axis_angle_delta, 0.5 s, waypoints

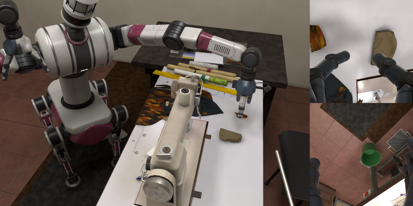R 400 -250 1033, 0 0 -100, 0 100 0, 126, tips 0 -75 145, 23 74 147, 0 74 147, -23 74 147. L 826 488 842, 18 -16 -97, 63 -74 24, 34, tips 0 26 145, 23 -100 131, 0 -25 147, -23 -101 131. Camera 1491 -300 1649, -68 39 -62, 49 87 0

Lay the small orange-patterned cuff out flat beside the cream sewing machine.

right position: 0.1 0.0 0.0; rotation: 0.30 -0.95 0.06 0.1; thumb: 0.0 0.0 0.0; index: 0.0 0.0 0.0; middle: 0.0 0.0 0.0; ring: 0.0 0.0 0.0
left position: -3.3 6.3 -0.8; rotation: 0.84 0.49 0.25 14.1; gripper: 2.6; thumb: 0.0 -0.2 0.1; index: 0.0 -0.3 -0.3; middle: 0.0 0.1 -0.1; ring: 0.0 -0.1 -0.1
